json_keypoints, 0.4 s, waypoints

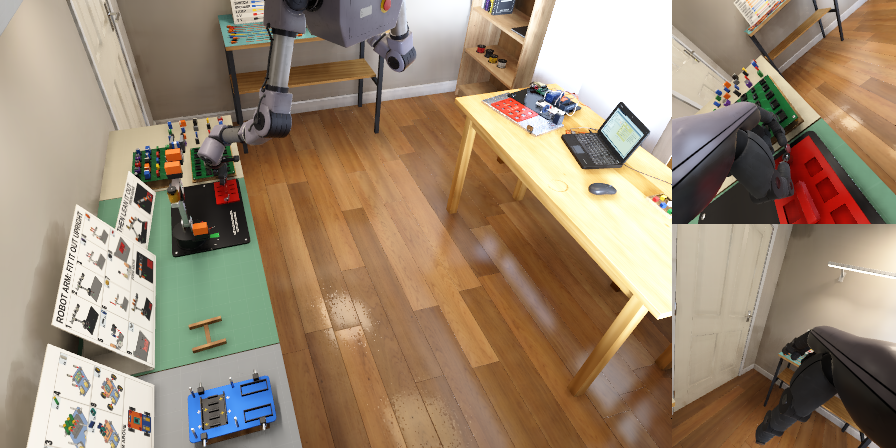R 473 -278 1247, 43 27 -86, 90 -22 38, 96, tips 15 -12 123, 26 105 124, 5 106 125, -16 106 122, -40 102 103. L 298 383 843, -5 2 -100, -84 54 6, 10, tips 12 -29 108, 22 -65 110, 5 -43 74, -11 -40 66, -27 -37 60. Base. Camera -992 1092 1947, 51 -52 -69, -72 -70 0
{"right": {"points": [421.0, -309.8, 1350.0, 420.7, -264.7, 1224.5, 524.8, -290.5, 1268.7], "thumb": [15.0, -12.0, 123.1], "index": [25.9, 105.4, 124.4], "middle": [5.0, 106.2, 125.3], "ring": [-16.1, 106.2, 121.7], "little": [-39.7, 102.0, 103.2]}, "left": {"points": [303.9, 379.9, 962.7, 285.0, 390.9, 843.8, 310.5, 374.5, 842.1], "thumb": [12.1, -28.6, 108.5], "index": [22.5, -64.7, 109.5], "middle": [5.0, -43.3, 74.4], "ring": [-11.3, -40.1, 66.0], "little": [-27.0, -37.4, 59.8]}, "base": [0.0, 0.0, 0.000]}

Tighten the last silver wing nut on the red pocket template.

{"right": {"points": [421.1, -309.1, 1349.7, 421.0, -264.0, 1224.3, 525.0, -289.9, 1268.5]}, "left": {"points": [315.8, 352.0, 1020.3, 295.7, 356.9, 901.2, 323.6, 351.5, 899.7], "thumb": [14.3, -29.4, 108.0], "index": [22.3, -63.9, 109.1], "middle": [5.0, -43.3, 74.5], "ring": [-11.4, -39.6, 65.4], "little": [-27.2, -37.3, 59.4]}, "base": [0.0, 0.1, 0.000]}
